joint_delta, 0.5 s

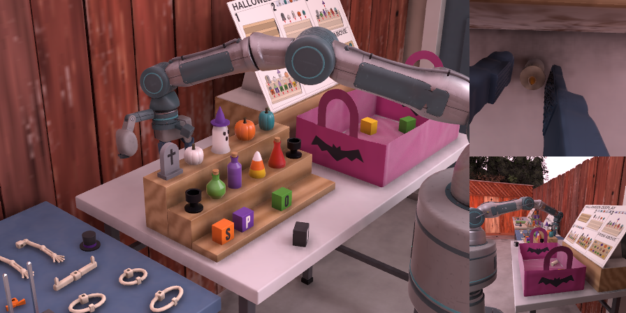R joints -18 69 41 6 78 37, 713 256 51, -16 6 -98, 34 94 0, 38. Torso joints 99. Base. Camera -345 1408 861, 54 -72 -43, -80 -60 -1

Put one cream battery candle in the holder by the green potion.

R501499524500476497500 B500500500
